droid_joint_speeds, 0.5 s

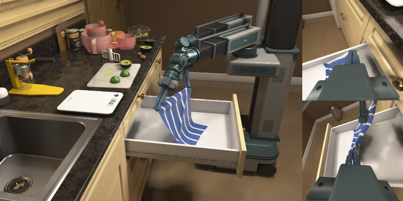R joints -57 115 137 40 -62 -29, 360 544 841, -21 71 -68, 92 -10 -38, 2. L joints 53 83 89 -13 -44 28, 473 784 840, 31 66 -68, 94 -31 13, 2. Torso joints 514. Camera 289 1776 1420, 18 -86 -48, -98 -19 -3

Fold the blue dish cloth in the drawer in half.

[-0.18, -0.014, -0.015, 0.09, 0.13, 0.23, 0.94, 0.35, -0.023, -0.024, 0.61, 0.11, -0.76, 0.94, 0.000]
